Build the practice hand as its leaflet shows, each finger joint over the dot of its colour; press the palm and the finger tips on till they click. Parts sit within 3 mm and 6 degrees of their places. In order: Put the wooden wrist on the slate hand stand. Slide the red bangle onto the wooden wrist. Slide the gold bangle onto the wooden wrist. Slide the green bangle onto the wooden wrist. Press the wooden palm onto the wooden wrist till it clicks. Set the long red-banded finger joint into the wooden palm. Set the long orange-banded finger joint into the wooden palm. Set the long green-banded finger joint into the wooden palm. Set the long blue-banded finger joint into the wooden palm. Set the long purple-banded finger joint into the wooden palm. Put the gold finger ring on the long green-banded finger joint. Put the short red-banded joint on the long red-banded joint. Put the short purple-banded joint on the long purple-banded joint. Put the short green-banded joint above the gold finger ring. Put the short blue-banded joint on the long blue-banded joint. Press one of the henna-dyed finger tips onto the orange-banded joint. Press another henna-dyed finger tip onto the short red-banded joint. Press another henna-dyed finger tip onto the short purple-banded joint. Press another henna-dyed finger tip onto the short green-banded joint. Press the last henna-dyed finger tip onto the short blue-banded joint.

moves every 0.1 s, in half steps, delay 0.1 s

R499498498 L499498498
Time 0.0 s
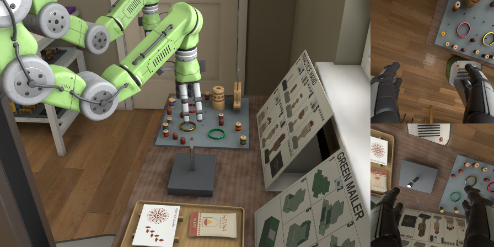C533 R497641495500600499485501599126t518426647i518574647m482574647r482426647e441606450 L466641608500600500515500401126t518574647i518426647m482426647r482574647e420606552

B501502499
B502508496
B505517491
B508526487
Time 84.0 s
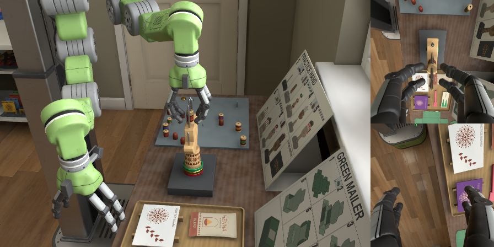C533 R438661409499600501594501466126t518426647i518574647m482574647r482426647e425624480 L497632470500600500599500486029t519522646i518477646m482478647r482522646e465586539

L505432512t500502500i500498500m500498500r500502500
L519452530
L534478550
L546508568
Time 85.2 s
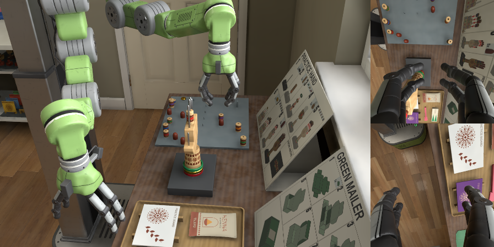C533 R438661409500600502594501466126t518426647i518574647m482574647r482426647e425624479 L521642503500600500599500486033t519524646i518475646m482476647r482524647e472596560

L541578566
L541578564
L539578564
L535572557501500498500
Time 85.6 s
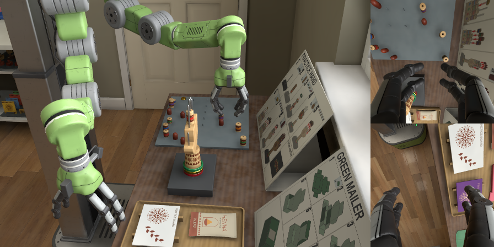C533 R438661409500600501594501466126t518426647i518574647m482574647r482426647e425624479 L529657515499600500599501486033t519524646i518475646m482476647r482524647e473606568

L531562549
L524548541
L520538536
L512524524
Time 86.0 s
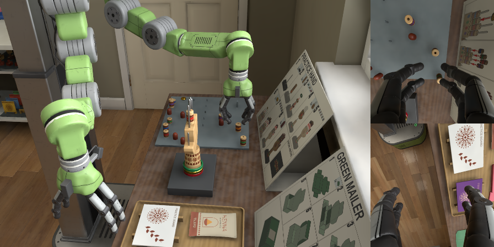C533 R438661409499600501594501466126t518426647i518574647m482574647r482426647e425624479 L537674527500600500599501486033t519524646i518475646m482476647r482524647e475612573

L507514514
L502506507
hold
hold
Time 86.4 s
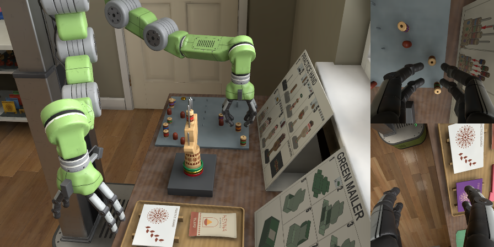C533 R438661409499600501594501466126t518426647i518574647m482574647r482426647e425624479 L539678531500600500599500486033t519524646i518475646m482476647r482524647e476613574

L497508503t500498500i500502500m500502500r500498500
L499520504i500504499m500504499r500496499
L499528502t500494499i500509498m500509498r500491498
L499528502t500499500i500501500m500501500r500499500
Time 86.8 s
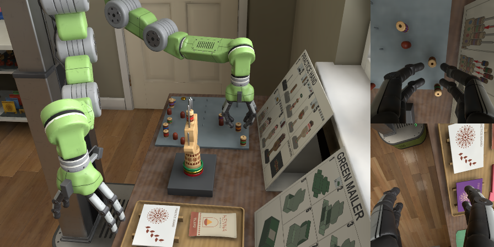C533 R438661409499600501594501466126t518426647i518574647m482574647r482426647e425624479 L539680531500600500599500486030t519523646i518477646m482477646r482523646e476614574

L498522501t500501500m500498501r500502501
L498514501
Li500498501
hold
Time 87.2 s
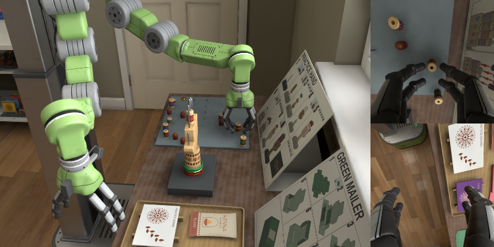C533 R438661409499600501594501466126t518426647i518574647m482574647r482426647e425624479 L539685531500600500599500486027t519522646i518478646m482479646r482522646e476615574

Lt500498500i500502500m500503500r500497500
Lt500496500i500505500m500505500r500495500
Lt500496500m500505500r500495500
Lt500496500i500505500m500505500r500495500
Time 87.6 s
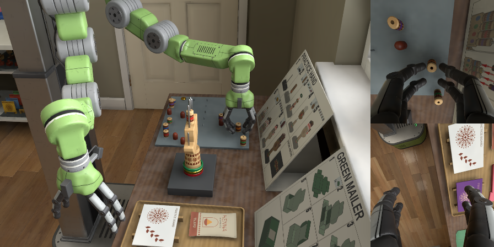C533 R438661409499600501594501466126t518426647i518574647m482574647r482426647e425624479 L539685531500600500599500486023t519520646i518480646m482481647r482519647e476615574

Lt500496500i500505500m500505500r500495500
Lt500496500i500505500m500505500r500495500
Lt500501500i500501500m500505500r500495500
Lm500505500r500495500
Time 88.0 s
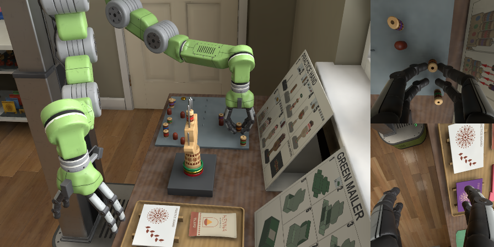C533 R438661409499600501594501466126t518426647i518574647m482574647r482426647e425624479 L539685531500600500599500486016t519516647i518484647m482486647r482514647e476615574

Lm500505500r500495500
Lm500505500r500495500
Lm500505500r500495500
Lt500497499i500504498m500503498r500497498
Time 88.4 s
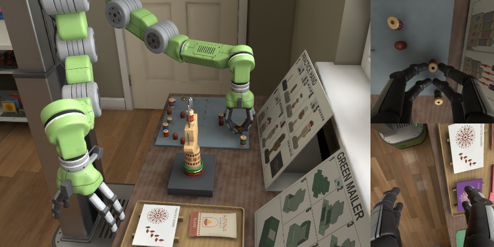C533 R438661409499600501594501466126t518426647i518574647m482574647r482426647e425624479 L539685531500600500599500486018t519518646i518484647m482492647r482508647e476615574

Lt500493498i500510497m500508496r500492496
Lt500490497i500515495m500513494r500488494
Lm500512494r500488494
hold
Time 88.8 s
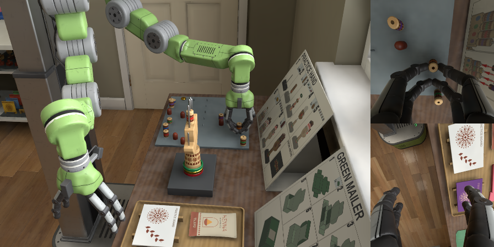C533 R438661409499600501594501466126t518426647i518574647m482574647r482426647e425624479 L539685531500600500599500486014t519516646i518486646m482495646r482506646e476615574

hold
L499490504
L498480501
L495464497
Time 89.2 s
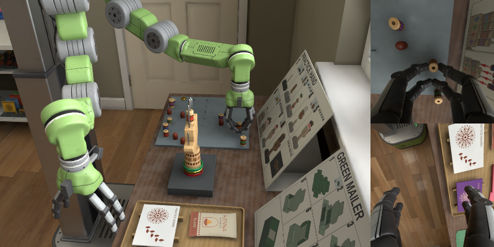C533 R438661409499600501594501466126t518426647i518574647m482574647r482426647e425624479 L539684531500600500599500486014t519516646i518487646m482495646r482506646e476615574

L491448487
L484434473
L475424460
L469420451
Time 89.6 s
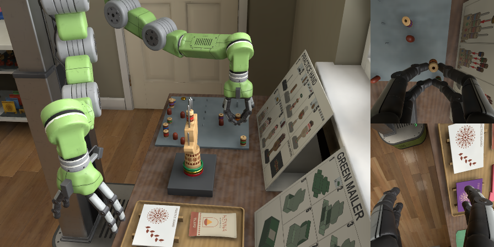C533 R438661409499600501594501466126t518426647i518574647m482574647r482426647e425624479 L538674528501600500599499486013t519516646i518487646m482495646r482506646e475612573

L465418443
L464418439
L463420437
L463422437
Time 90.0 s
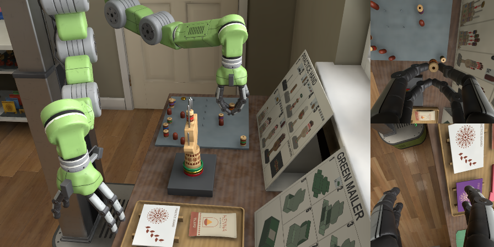C533 R438661409499600501594501466126t518426647i518574647m482574647r482426647e425624479 L530655514501600500599499486013t519516646i518487646m482495646r482506646e474605567

L461420436
L461422436
L461422436
L459422436
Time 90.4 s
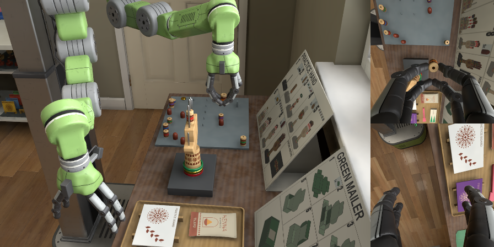C533 R438661409499600501594501466126t518426647i518574647m482574647r482426647e425624479 L522638499500600501599500486013t519516646i518487646m482495646r482506646e473595558

L457424435
L457426435
L458430433
L453442428
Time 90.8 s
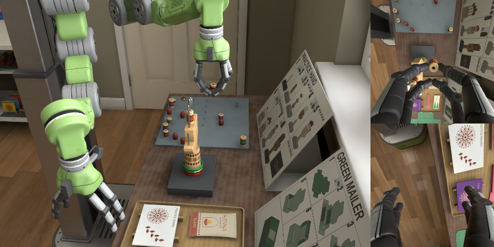C533 R438661409499600501594501466126t518426647i518574647m482574647r482426647e425624480 L513622484500600501599500486013t519516646i518487646m482495646r482506646e472582548

L446456422
Re501502498 L445476419e482458444
L447496424
L457520437
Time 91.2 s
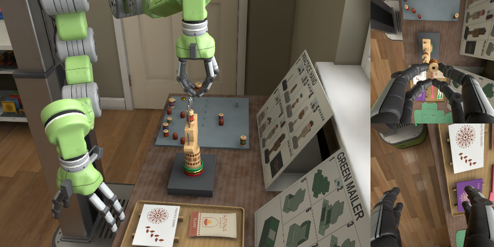C533 R438661409499600501594501466126t518426647i518574647m482574647r482426647e425625480 L502614467500600502599500486013t519516646i518487646m482495646r482506646e469571535

L467538452
L481558477
L493568494
L497566503
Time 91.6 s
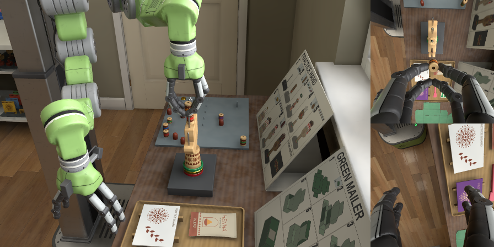C533 R438661409499600501594501466126t518426647i518574647m482574647r482426647e425625480 L496624458500600502599500486013t519516646i518487646m482495646r482506646e467571528

L497554503
L497536503
L497518503
hold
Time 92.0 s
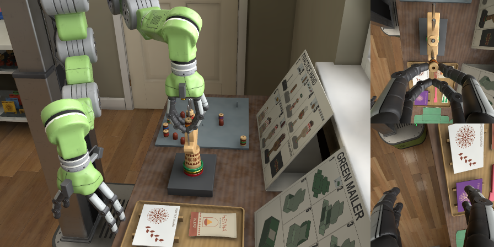C533 R438661409499600501594501466126t518426647i518574647m482574647r482426647e425625480 L496634458500600501599500486013t519516646i518487646m482495646r482506646e466579529

L499500504
hold
hold
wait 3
L497496505
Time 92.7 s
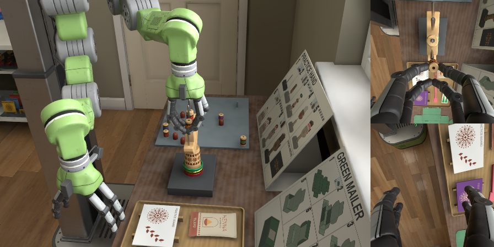C533 R438661409499600501594501466126t518426647i518574647m482574647r482426647e425625480 L496635458500600500599500486013t519516646i518487646m482495646r482506646e466580529

hold
L497498503
Li500510496m500509496r500490496
Lt500495498i500505498m500505498r500494498
L497502503t500496498i500504498m500504498r500496498
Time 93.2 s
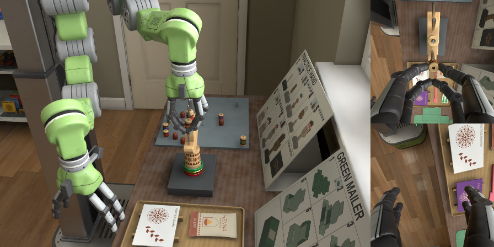C533 R438661409499600501594501466126t518426647i518574647m482574647r482426647e425625480 L496634458500600500599500486013t519516646i518487646m482495646r482506646e466580529

L495508503
L493512502t500496499i500506498
L495510503
L497506503
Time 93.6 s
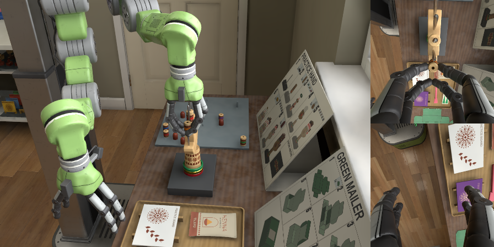C533 R438661409499600501594501466126t518426647i518574647m482574647r482426647e425625480 L495637458500600501599500486014t519516646i518486646m482494646r482506646e466581529

L499504504
L499504504
hold
hold
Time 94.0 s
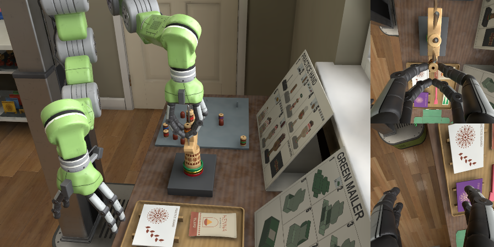C533 R438661409499600501594501466126t518426647i518574647m482574647r482426647e425625480 L495638458500600501599500486014t519516646i518486646m482494646r482506646e466582529

hold
L497510503
L498524501
L497534503
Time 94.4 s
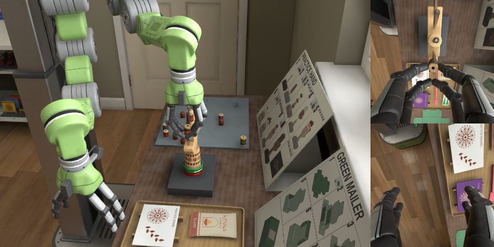C533 R438661409499600501594501466126t518426647i518574647m482574647r482426647e425625480 L495640458500600501599500486014t519516646i518486646m482494646r482507646e466582529

L497536503
L497528503
L498516501t500497499i500504499m500504499r500496499
Lt500499500i500501500m500501500r500499500
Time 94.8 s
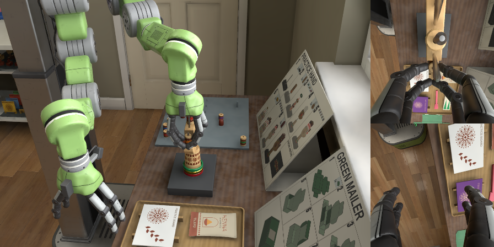C533 R438661409499600501594501466126t518426647i518574647m482574647r482426647e425625480 L495647458500600501599500486014t519516646i518486646m482494646r482507646e465585529

Lt500501500i500499500m500499500r500501500
Lt500501500i500499500r500501500
Lt500502500i500498500m500498500r500502500
Lt500503500i500497500m500497500r500503500
Lt500506500i500494500m500492500r500508500
Li500494500m500487500r500513500
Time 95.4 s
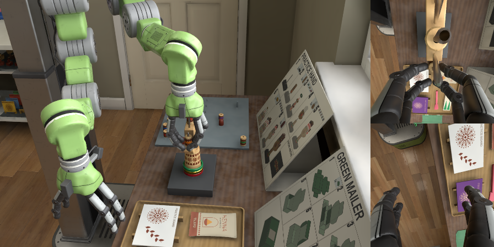C533 R438661409499600501594501466126t518426647i518574647m482574647r482426647e425625480 L495647457500600500599500486019t519519647i518483647m482492646r482509646e465586529

Lt500502500m500488500
hold
hold
hold
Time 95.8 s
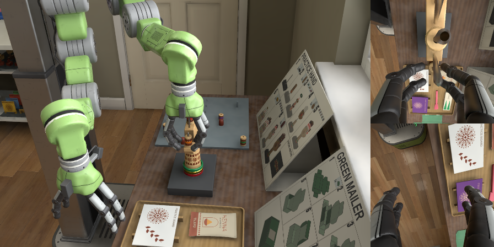C533 R438661409499600501594501466126t518426647i518574647m482574647r482426647e425625480 L495647457500600500599500486029t519523647i518478647m482479646r482521646e465586529

L499488504r500501500
L499474504
L499450504
L497430505
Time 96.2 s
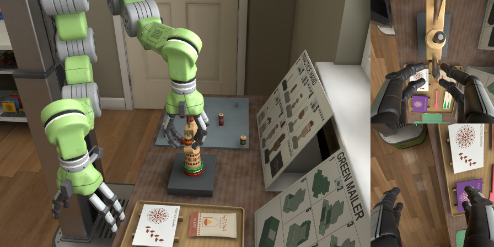C533 R438661409499600501594501466126t518426647i518574647m482574647r482426647e425625480 L495645457500600500599500486029t519523647i518478647m482478646r482522646e466585529

L497416503
L498412506
L507418514
L519434530t500501500i500498500m500498500r500502500
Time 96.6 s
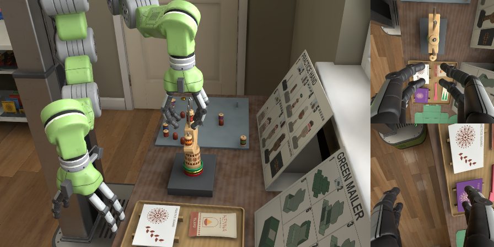C533 R438661409499600501594501466126t518426647i518574647m482574647r482426647e425625480 L495628458500600500599500486029t519523647i518478647m482478646r482522646e466577529

L538458551
L556480570
L562508578
L562534578
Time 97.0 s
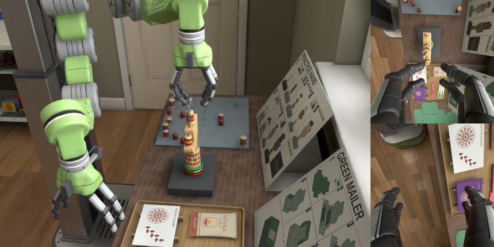C533 R438661409500600502594501466126t518426647i518574647m482574647r482426647e425625480 L503618467500600500599500486032t519524647i518476647m482476646r482524646e469575535

L555556574
Re501502498 L548568568e516546543
L545576565
L543578563
